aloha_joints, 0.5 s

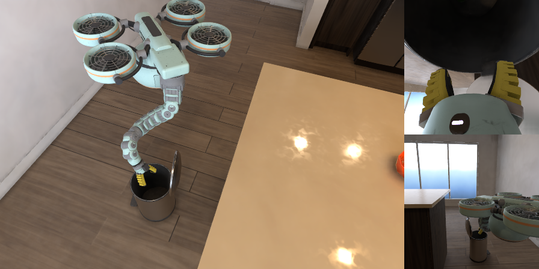R joints 30 7 31 16 89 -31 -87, 509 -274 389, 49 27 -83, -60 80 -9, 71. Torso joints 172. Camera 1218 -337 1677, -53 29 -79, 43 90 4
[0.531, 0.125, 0.532, 0.287, 1.551, -0.536, -1.512, 0.81, 0.172]

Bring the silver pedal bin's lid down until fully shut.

[0.672, 0.129, 0.541, 0.354, 1.641, -0.552, -1.652, 0.73, 0.172]
